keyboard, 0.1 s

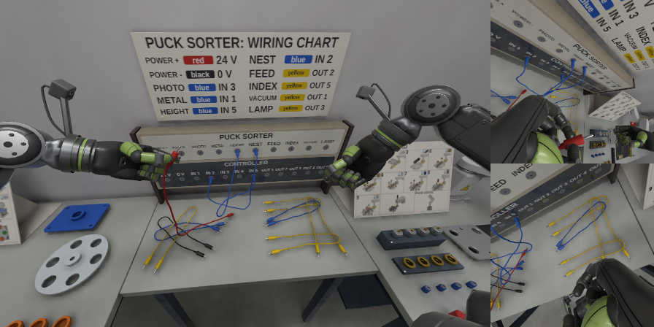R 188 274 313, -82 49 -29, 31 82 48, 14, tips 17 27 106, 17 67 108, 7 43 74, -10 40 66, -21 40 59. L -139 203 288, 98 9 -16, -8 -60 -80, 0, tips 18 -35 106, 19 -56 108, 6 -45 63, -10 -42 56, -22 -42 51. Base. Head -17 36. Camera 603, 0 59 81, 100 0 0

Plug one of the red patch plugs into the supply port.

L> r24 s1 q1 l3 x1
